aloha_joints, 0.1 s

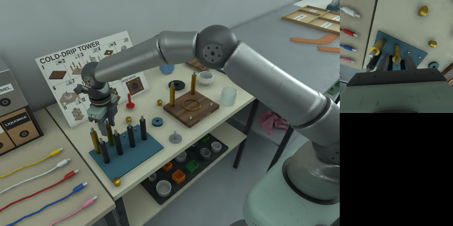R joints -26 56 11 62 -10 63 6, 616 347 101, 0 0 -100, 51 -86 0, 42. Torso joints 519. Base. Camera 30 561 690, 57 -49 -66, -65 -76 1
[-0.450, 0.974, 0.184, 1.074, -0.171, 1.108, 0.097, 0.38, 0.519, 0.000, 0.000, 0.000]

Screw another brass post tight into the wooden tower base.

[-0.449, 0.978, 0.183, 1.082, -0.171, 1.095, 0.096, 0.38, 0.519, 0.000, 0.000, 0.000]
